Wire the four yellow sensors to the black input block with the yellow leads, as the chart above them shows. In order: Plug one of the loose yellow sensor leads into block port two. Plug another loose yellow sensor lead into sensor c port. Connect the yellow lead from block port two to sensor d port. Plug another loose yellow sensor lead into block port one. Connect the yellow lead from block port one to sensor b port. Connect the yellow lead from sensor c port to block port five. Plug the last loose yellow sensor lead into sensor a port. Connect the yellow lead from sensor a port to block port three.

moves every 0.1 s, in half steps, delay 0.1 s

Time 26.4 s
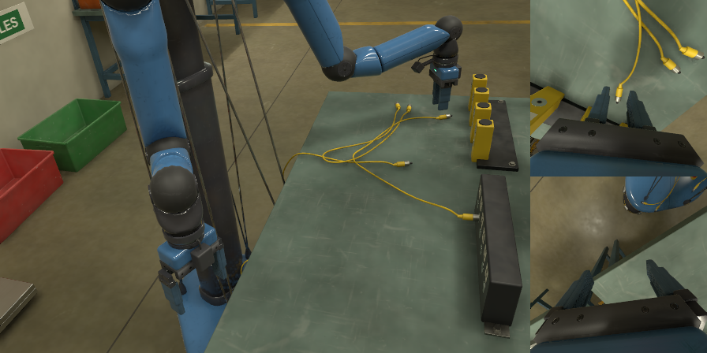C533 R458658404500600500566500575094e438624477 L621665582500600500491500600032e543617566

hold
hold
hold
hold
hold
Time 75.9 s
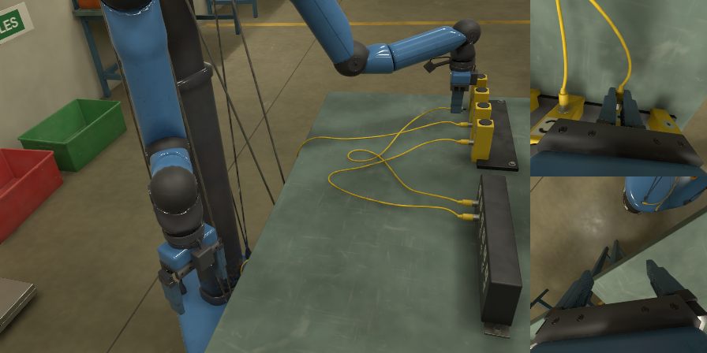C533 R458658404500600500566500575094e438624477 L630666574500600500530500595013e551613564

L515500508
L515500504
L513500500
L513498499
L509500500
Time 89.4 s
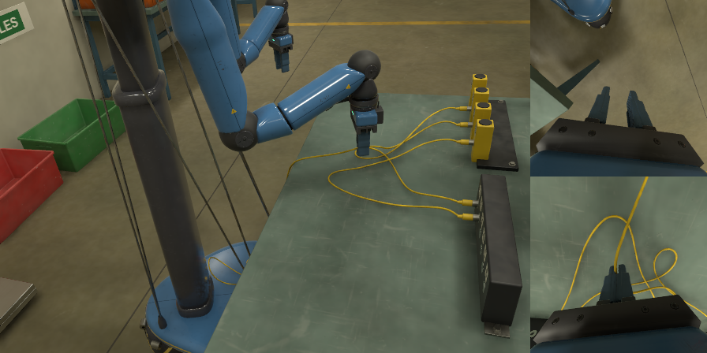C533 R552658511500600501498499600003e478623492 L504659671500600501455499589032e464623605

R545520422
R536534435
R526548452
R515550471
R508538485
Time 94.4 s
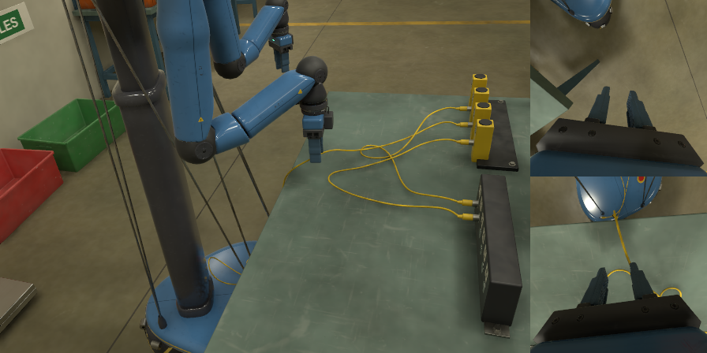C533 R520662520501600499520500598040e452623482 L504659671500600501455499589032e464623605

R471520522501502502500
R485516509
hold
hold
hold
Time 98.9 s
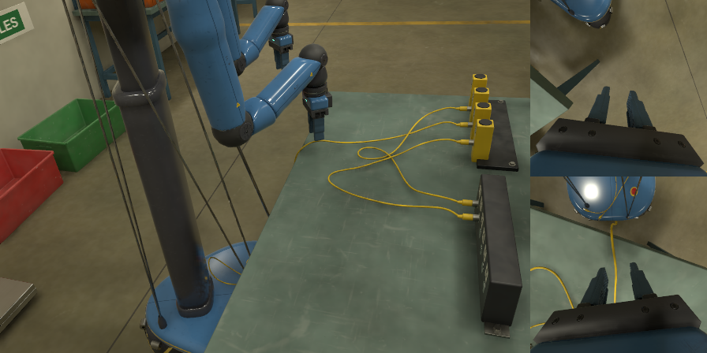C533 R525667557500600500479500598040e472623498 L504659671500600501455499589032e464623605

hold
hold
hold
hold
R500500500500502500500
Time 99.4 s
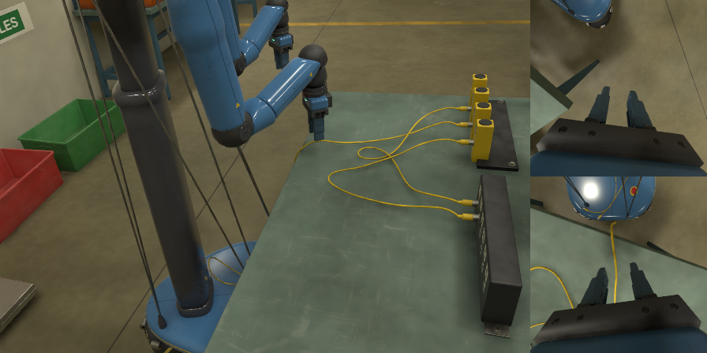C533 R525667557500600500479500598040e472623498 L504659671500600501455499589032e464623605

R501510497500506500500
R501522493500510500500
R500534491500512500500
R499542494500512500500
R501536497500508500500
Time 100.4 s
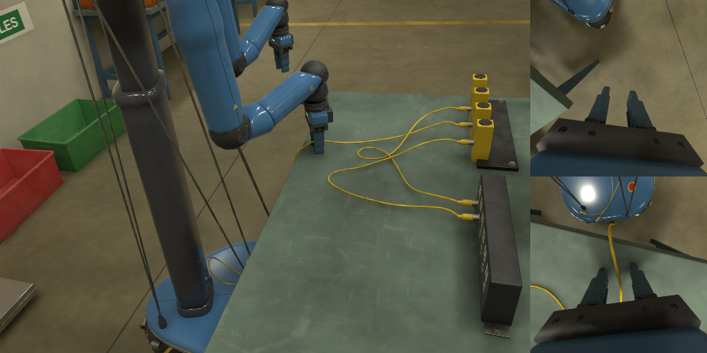C533 R525677555500600500489500599040e471623497 L504659671500600501455499589032e464623605

hold
R500500500500502500472
hold
hold
hold
hold
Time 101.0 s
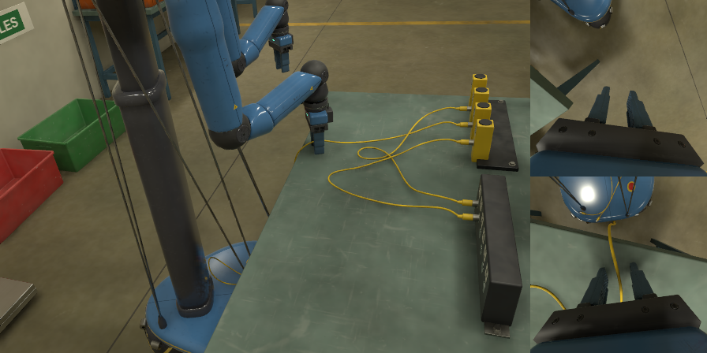C533 R525677555500600500490500600032e471623496 L504659671500600501455499589032e464623605

hold
hold
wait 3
R497500495500498500500
R493498479
R489498461500498500500
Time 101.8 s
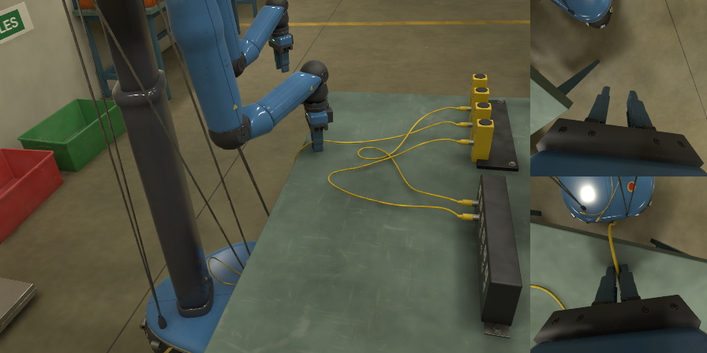C533 R525677555500600500489500599012e470623496 L504659671500600501455499589032e464623605

R482500442500496500500
R477500431500494500500
R478500429500492500500
R480500428500492500500
R481498430500492500500
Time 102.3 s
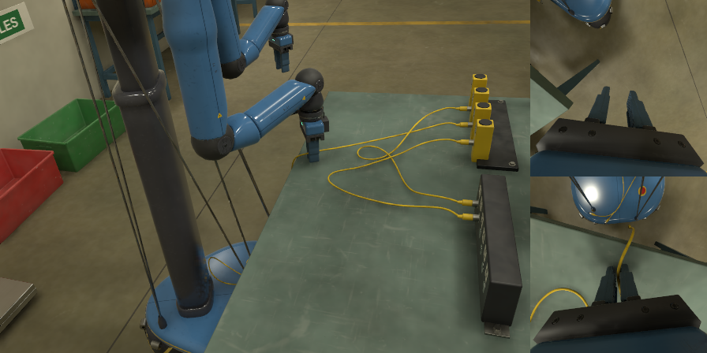C533 R520677539500600501485499599012e460624486 L504659671500600501455499589032e464623605

R482498429497490499500
R482498424497490499500
R486500423500490500500
R495502423500490500500
R502502424498490501500
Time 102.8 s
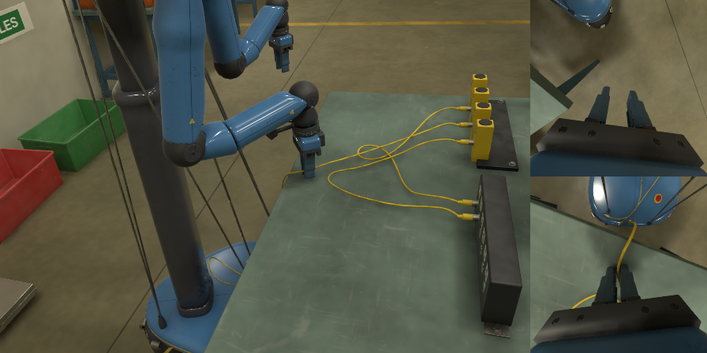C533 R515677516500600501475499597012e443621479 L504659671500600501455499589032e464623605

R507500424497490499500
R515500427497488499500
R521502426498488501500
R525502426498488501500
R527502430497488499500
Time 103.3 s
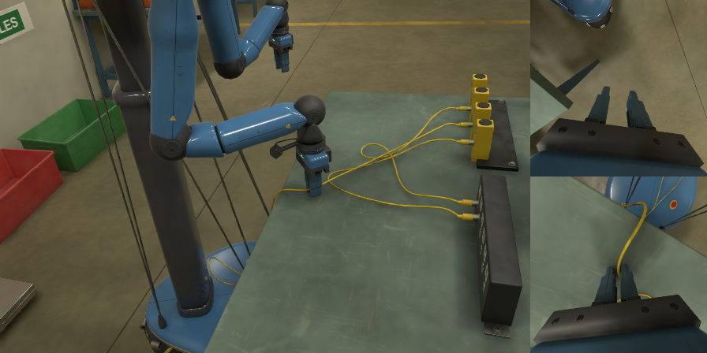C533 R518677498500600501466499594012e439620485 L504659671500600501455499589032e464623605

R527502430497488499500
R523500425498488501500
R517498424498490501500
R512498422497490499500
R503498421497488499500
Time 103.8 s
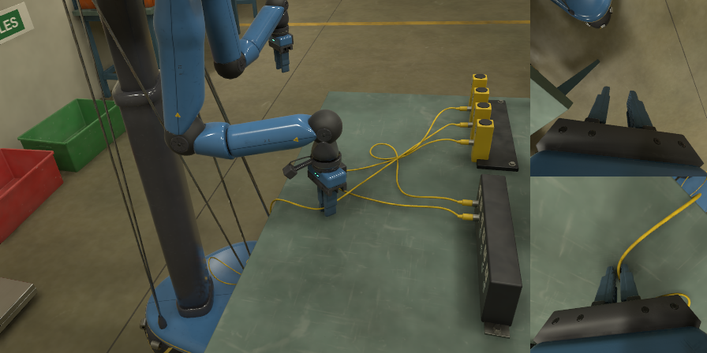C533 R525677476500600501454499589012e448622493 L504659671500600501455499589032e464623605

R497500422498488501500
R493500424498488501500
R490500425498488501500
R491498425497490499500
R493498424498490501500
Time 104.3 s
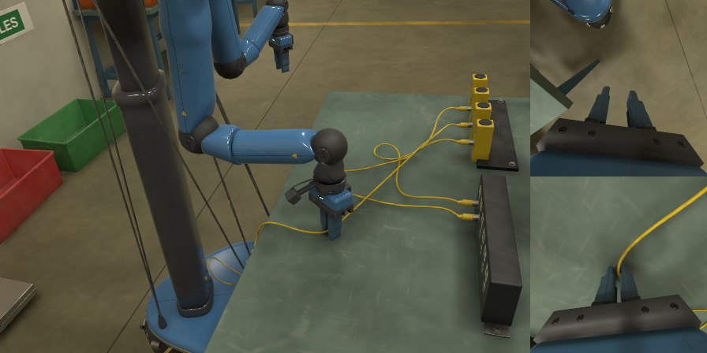C533 R524677456500600501445499584012e454623494 L504659671500600501455499589032e464623605

R495500423498490501500
R497500422500490500500
R500498423500490500500
R505496425498492501500
R509496425497492499500
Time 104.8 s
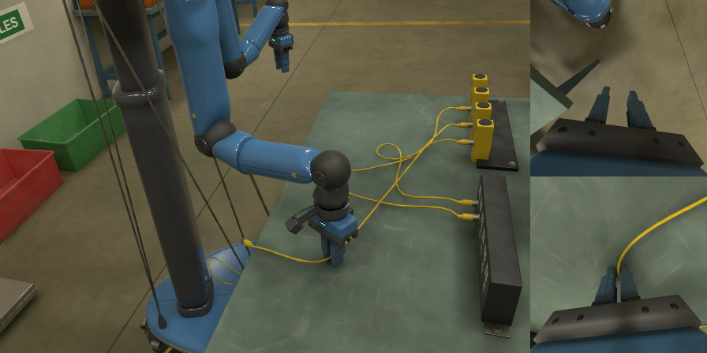C533 R523677435500600501437499578012e464624488 L504659671500600501455499589032e464623605

R511498424497492499500
R515498418496492500500
R510500422498494501500
R509500434500496500500
R506500455500496500500
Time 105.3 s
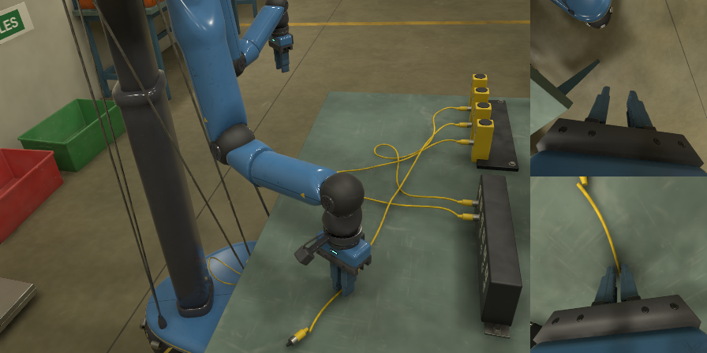C533 R525677414500600500432500573012e475622476 L504659671500600501455499589032e464623605

R502498477498498501497
R500498491497500499494
R501498497497500499494
R500500500500500500494
hold
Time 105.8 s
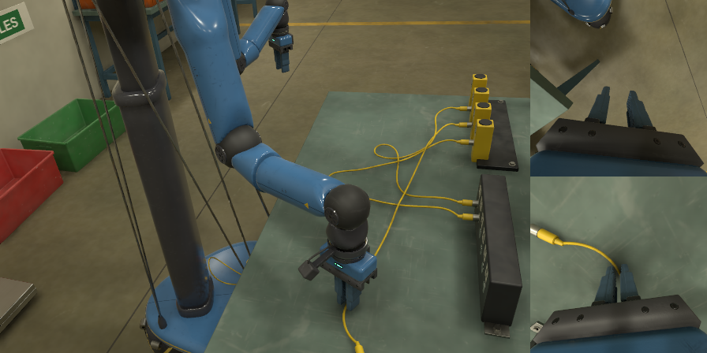C533 R526676408500600500431500572009e478621471 L504659671500600501455499589032e464623605

R500500500500500500508
hold
hold
hold
hold
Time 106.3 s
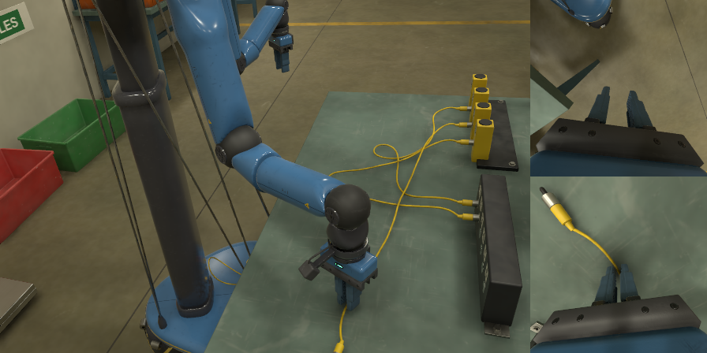C533 R526677408500600500431500572012e478621471 L504659671500600501455499589032e464623605

hold
hold
hold
hold
hold
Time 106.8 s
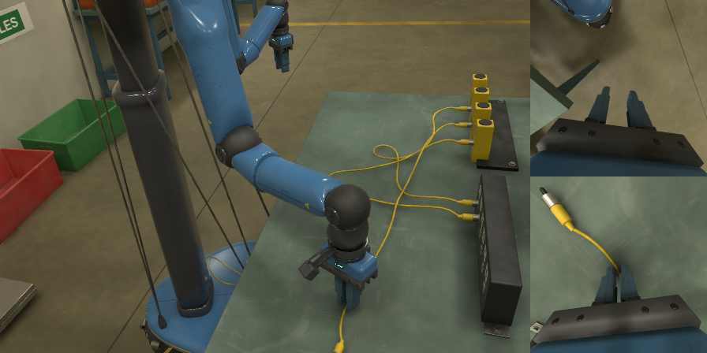C533 R526677408500600500431500572012e478621471 L504659671500600501455499589032e464623605

hold
hold
hold
hold
hold
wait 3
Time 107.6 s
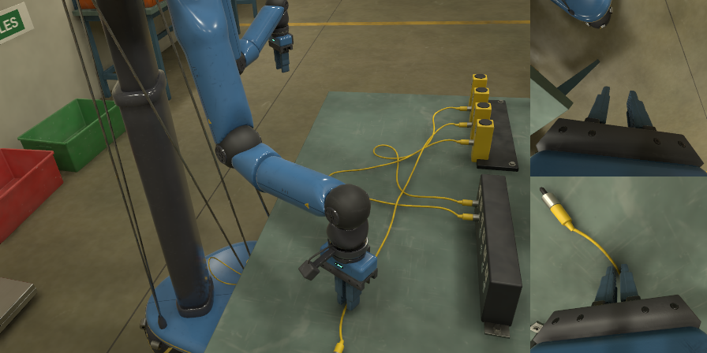C533 R526677408500600500431500572012e478621471 L504659671500600501455499589032e464623605

hold
hold
hold
hold
hold
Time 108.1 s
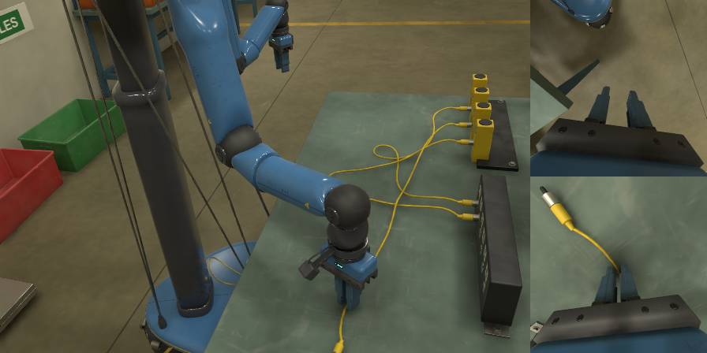C533 R526677408500600500431500572012e478621471 L504659671500600501455499589032e464623605

hold
hold
hold
hold
hold
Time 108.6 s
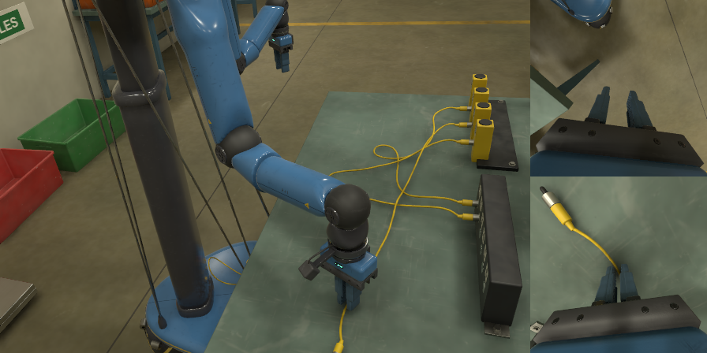C533 R526677408500600500431500572012e478621471 L504659671500600501455499589032e464623605

hold
R500484500500502500520
R500468500500508500500
R499458498500532500500
R499454498500560500500
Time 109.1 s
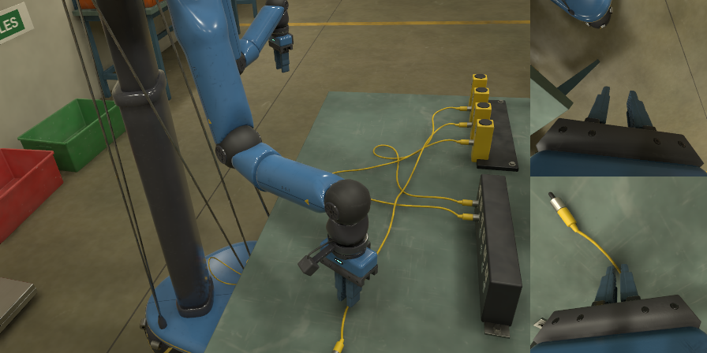C533 R526673408500600500433500574016e478621471 L504659671500600501455499589032e464623605

R497454495500582500500
R494458487500594500500
R491468476500596500500
R492478468503598501500
R491490467503600501500
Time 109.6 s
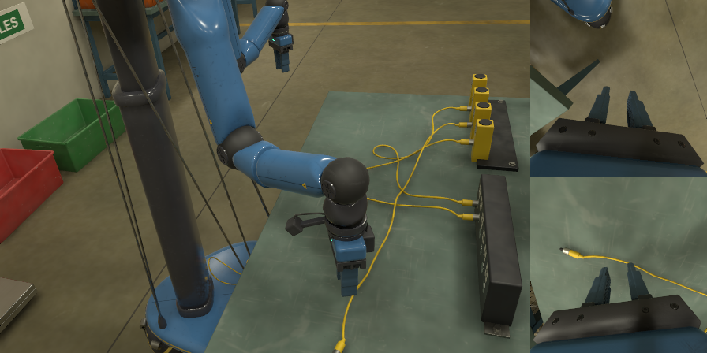C533 R525661404500600499513500599032e480619466 L504659671500600501455499589032e464623605

R490496465500600500500
R488500466500598500500
R488498464500598500500
R487500462500598500500
R486502460498598501500
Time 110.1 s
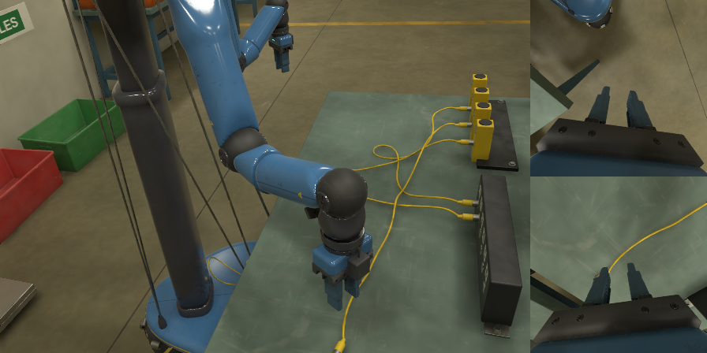C533 R522660395500600501584500554032e481618461 L504659671500600501455499589032e464623605

R488506459498596501500
R487508458500590500500
R487510462500576500500
R490514469500558500500
R493518481500534500500
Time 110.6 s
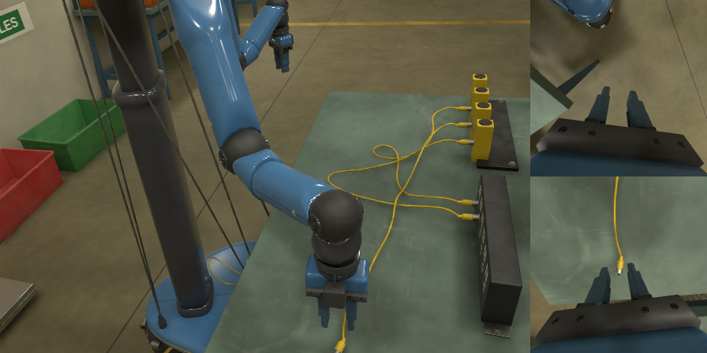C533 R519662384500600500596500471032e482615454 L504659671500600501455499589032e464623605

R495518489497514499500
R497512497
R498504501500500500500
hold
hold
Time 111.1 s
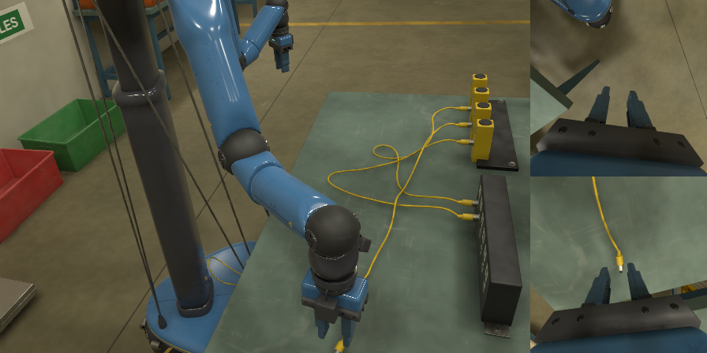C533 R518666381500600500590500456032e482614452 L504659671500600501455499589032e464623605

R503510501500504500500
R504522505500508500500
R504536505500510500500
R506546504500510500500
R505538502500506500500
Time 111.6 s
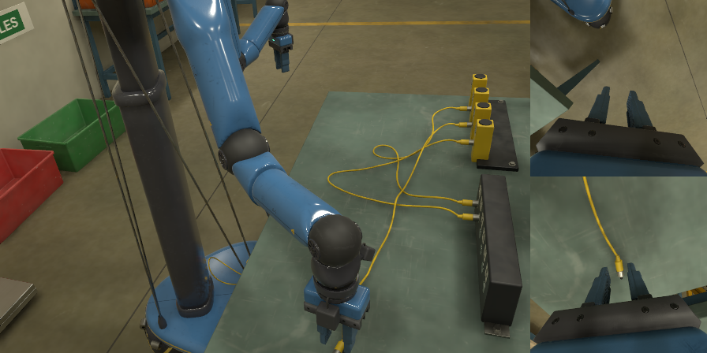C533 R519674382500600500586500450032e482614453 L504659671500600501455499589032e464623605

R503524501
R500510500
hold
hold
hold
R500500500500500500468
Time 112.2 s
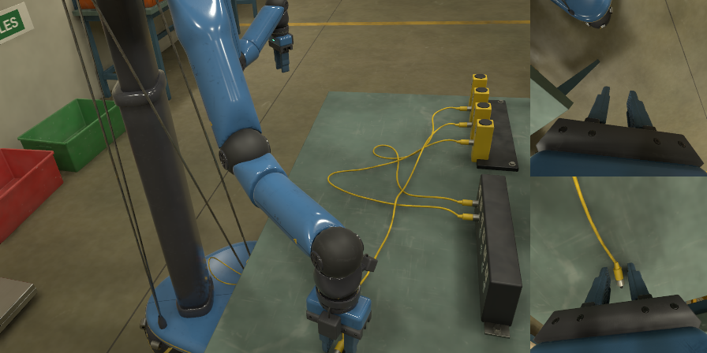C533 R519677382500600500586500449032e482614453 L504659671500600501455499589032e464623605

hold
hold
hold
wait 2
R500496500
R500484500
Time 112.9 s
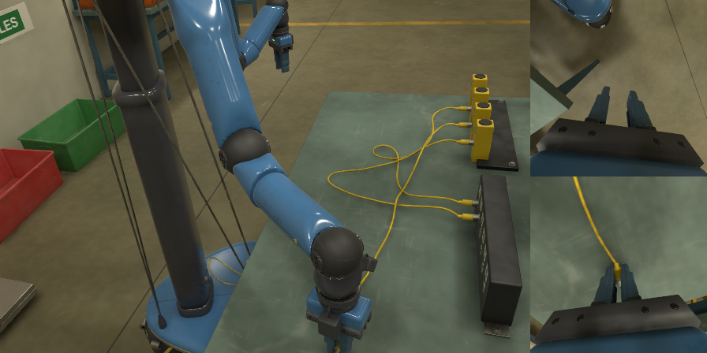C533 R519677382500600500586500449013e482614453 L504659671500600501455499589032e464623605

R501468502500498500500
R508444507500488500500
R520430515500474500500
R539440532500458500500
R558460548500444500500
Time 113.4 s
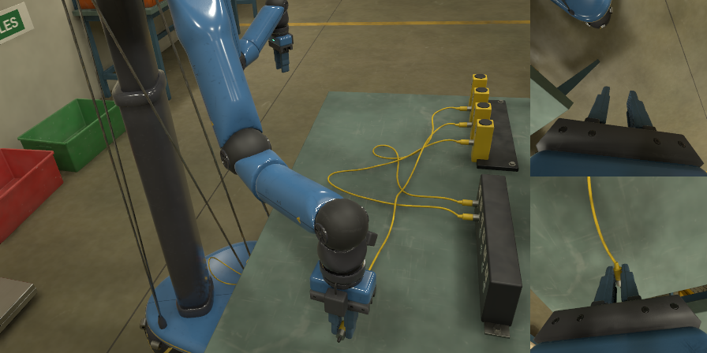C533 R524662385500600499594500467013e484614454 L504659671500600501455499589032e464623605

R569482558501436502500
R571496562503430501500
R569502563502426499500
R566504562501426497500
R564502561500426500500
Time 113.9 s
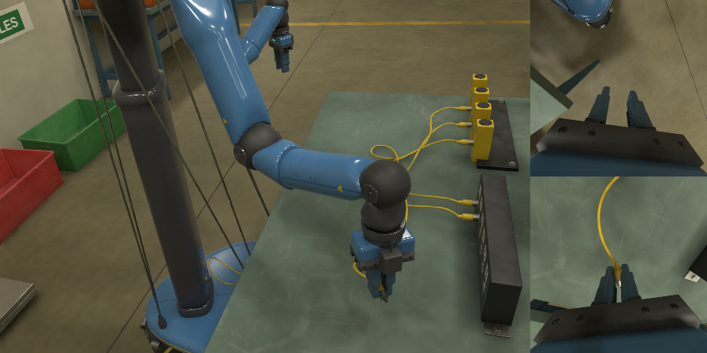C533 R541660401500600500596500527013e489615459 L504659671500600501455499589032e464623605

R565498558500426500500
R568500557502426499500
R570504556502428499500
R578510550500434500500
R586516537499444498500
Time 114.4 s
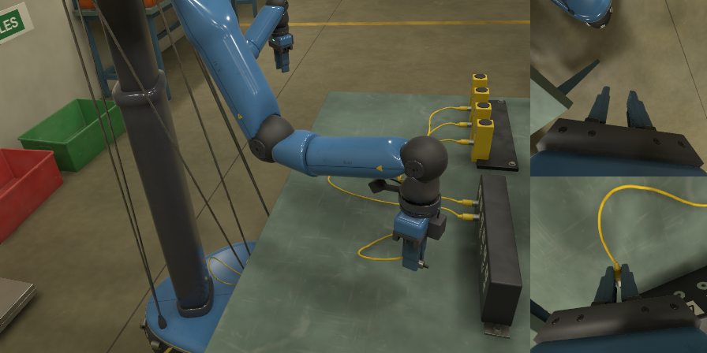C533 R563662418499600500551500586013e498613464 L504659671500600501455499589032e464623605

R580522516501460497500
R567522497502476499500
R548514489500490500500
R533504489
R515498493499500498500
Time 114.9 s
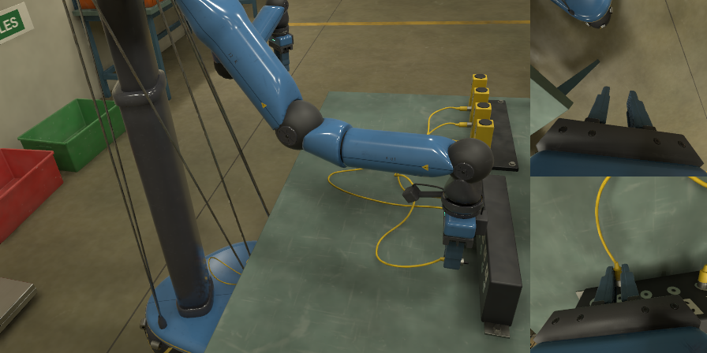C533 R579667419499600500531500595013e511605460 L504659671500600501455499589032e464623605

hold
hold
hold
hold
R505500491
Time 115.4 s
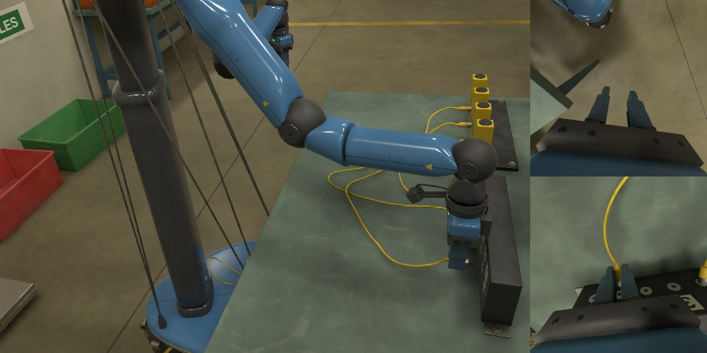C533 R580666418500600500531500595013e511605460 L504659671500600501455499589032e464623605

R507500486
R510500489
R510500493
R511498495
R511500495
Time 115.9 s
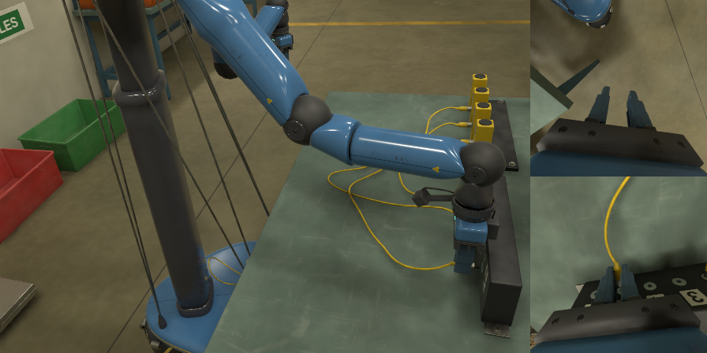C533 R582667416500600500531500595013e514602458 L504659671500600501455499589032e464623605

R506500495
R499502494
R499506498
R501508502
R501504506
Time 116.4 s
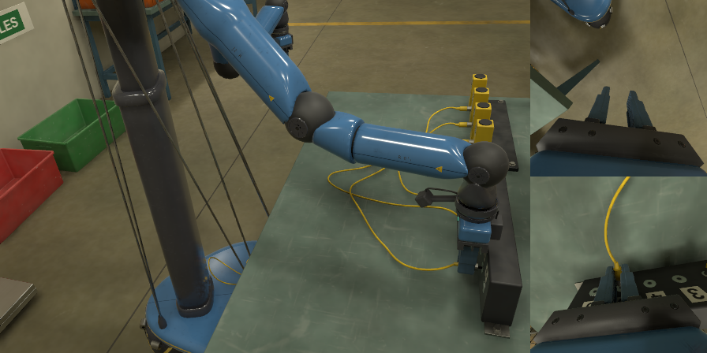C533 R583666416501600500531500595013e515601457 L504659671500600501455499589032e464623605

R501500506
R501496502
R499494498
R503496497
R509500496
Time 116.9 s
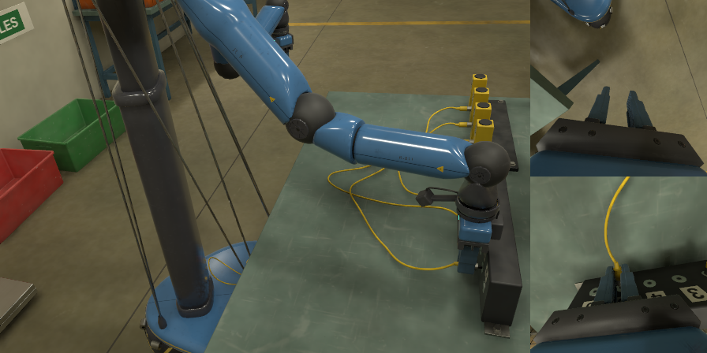C533 R583666416500600500531500595013e515601457 L504659671500600501455499589032e464623605

R515500495
R521500493
R521500493
R517500494
R502500499
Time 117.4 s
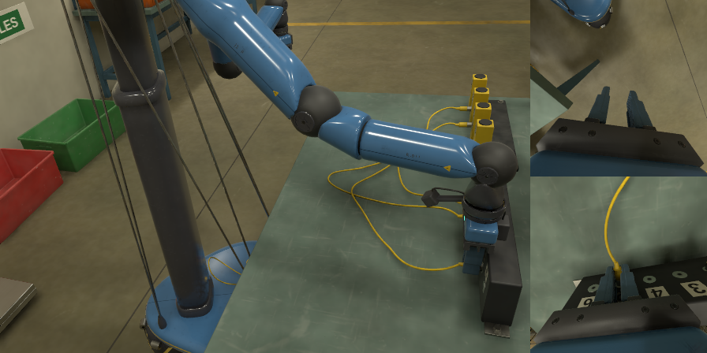C533 R585666415499600501531500595013e519597455 L504659671500600501455499589032e464623605

R491500500
R489500501
hold
hold
hold
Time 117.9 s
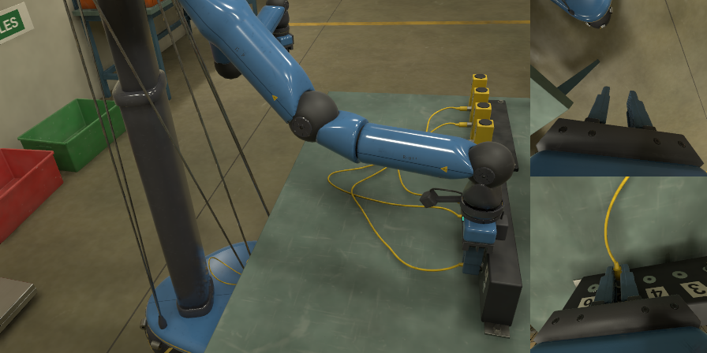C533 R585666415501600500531500595013e517599457 L504659671500600501455499589032e464623605

R492500502501500502518
hold
hold
hold
hold
hold
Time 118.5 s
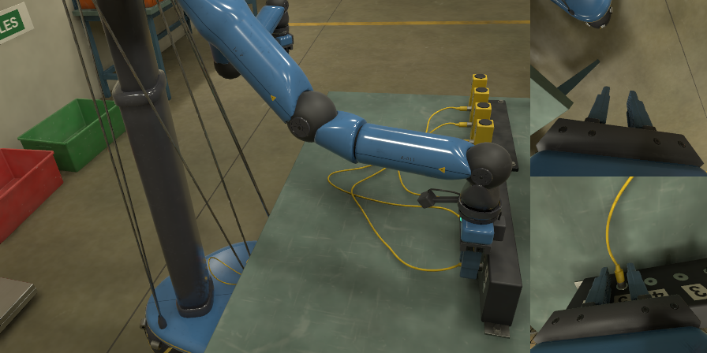C533 R584666415500600500531500595031e516600457 L504659671500600501455499589032e464623605

R500498500
R501484502
R498472505
R489470518
R474474534500502500500
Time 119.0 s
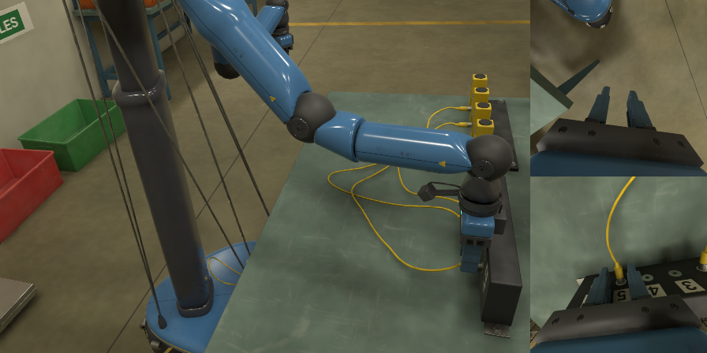C533 R583662417500600500531500595031e514602458 L504659671500600501455499589032e464623605

R455484556
R439496577500502500500
R430502592501504502500
R426500598501506502500
R427498600501506502500
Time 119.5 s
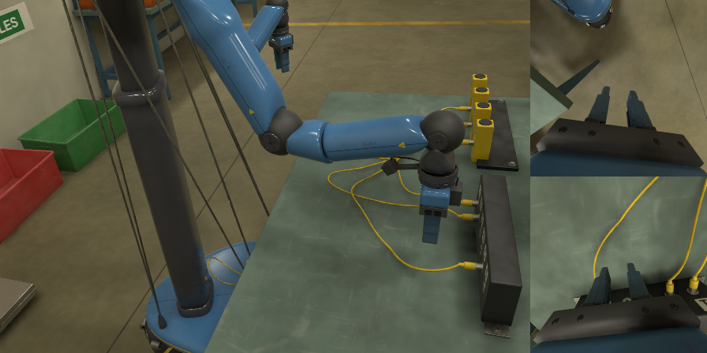C533 R567659438500600500534500594031e496616473 L504659671500600501455499589032e464623605

R426500601501506502500
R423504600503506501500
R421504601503506501500
R421504601500508500500
R420504599500508500500
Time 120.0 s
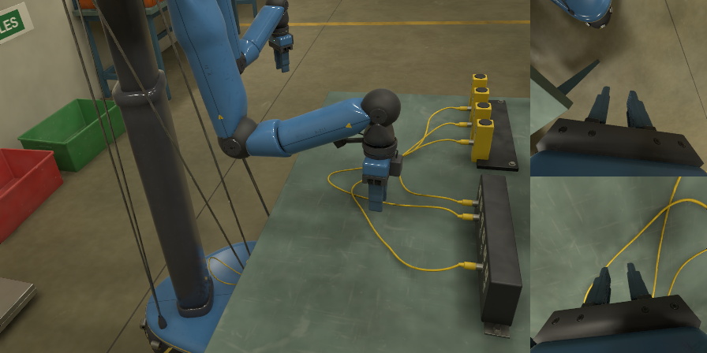C533 R548659463500600500539500592031e477623485 L504659671500600501455499589032e464623605

R420504599503506501500
R424502597503506501500
R427502595
R433502593501504502500
R442502580
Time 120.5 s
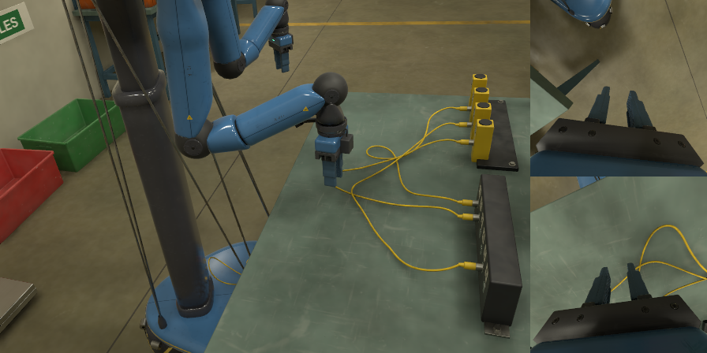C533 R527660490501600499544500590031e452623489 L504659671500600501455499589032e464623605

R453502561503502501500
R468502541503502501500
R481502524
R491502513
hold
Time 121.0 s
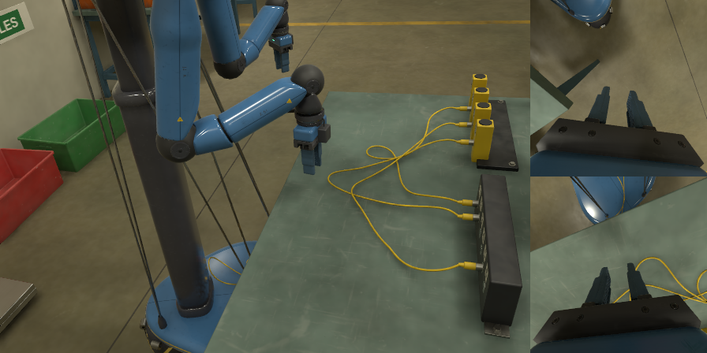C533 R518660503500600500546500589031e443621483 L504659671500600501455499589032e464623605

hold
hold
B498501499
B491505494
B481510488
R495496503 B472516482
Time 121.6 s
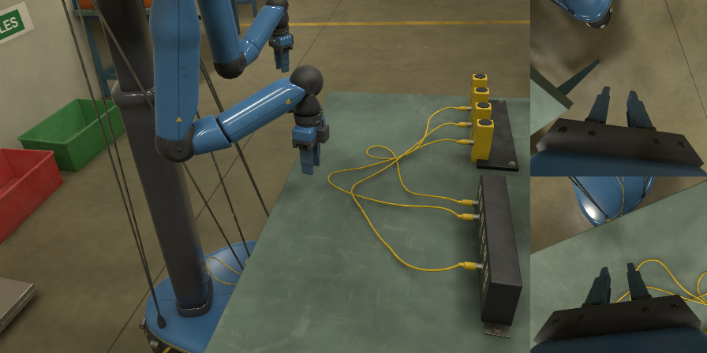C533 R516660503500600500546500589031e440621484 L504659671500600501456499590032e463623606

B465520478
B460523475
B458524473
B458524472
B460523473
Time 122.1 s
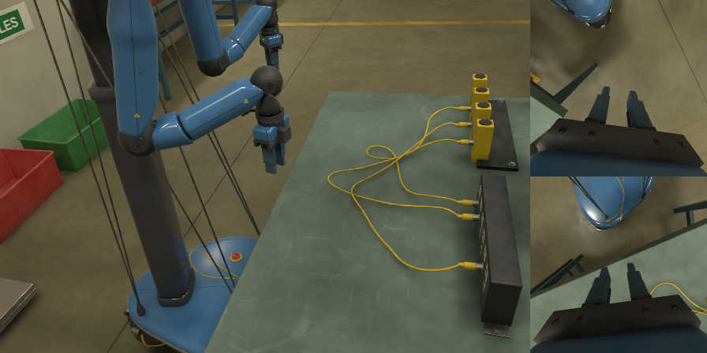C533 R492660508500600500554500584031e416621495 L494659676500600501464499593032e448623614

B465520476
B471516481
B478512486
B488507492
hold
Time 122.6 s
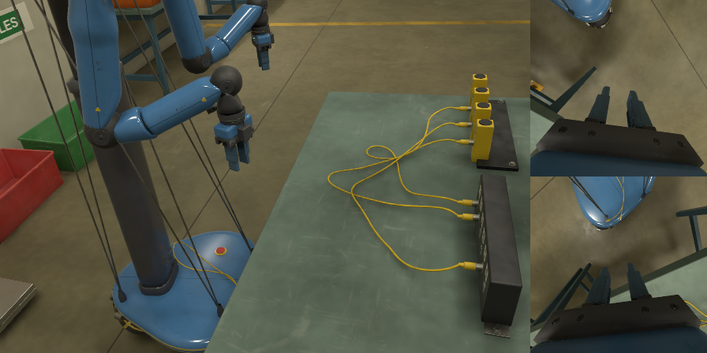C533 R469660514500600500561500579031e392621508 L486659681501600501472499596032e435623624

hold
hold
hold
hold
hold
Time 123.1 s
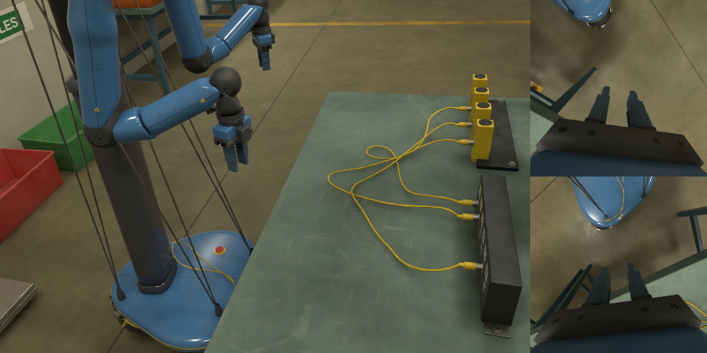C533 R470660513500600500561500579031e393621508 L488659681500600501472499596032e436623624

hold
hold
hold
R500502500
R498506501e500506500 L498506501e500506500
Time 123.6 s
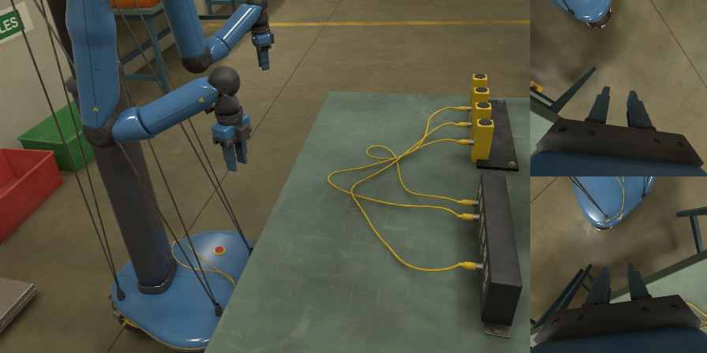C533 R470660514500600500561500579031e392621508 L487659681500600501472499596032e435623624

R498514501e500516500 L498516501e500516500
R500522500e500526500 L500524500e500526500
R502530499e500532500 L502530499e500532500
R502538499e500538500 L502536499e500538500
R500544500e498540501 L500544500e499540498
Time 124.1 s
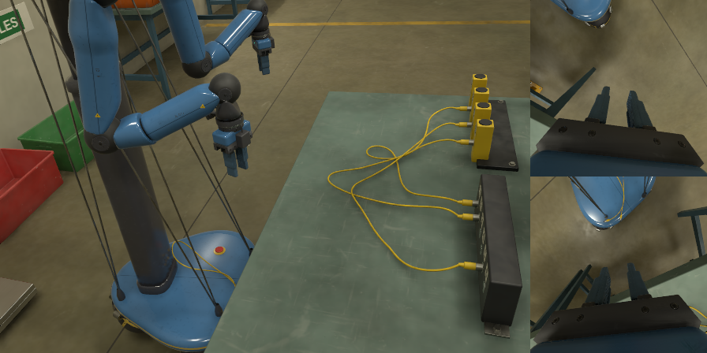C533 R470665514500600500561500579031e392626508 L487664681500600501472499596032e435628624

R498550501e497540499 L498550501e497540497
R498546501e497540499 L498546501e499540498
R500540500e500540500 L500540500e500540500
R500538500e500540500 L500538500e500540500
R502540499e500540500 L500540500e500540500
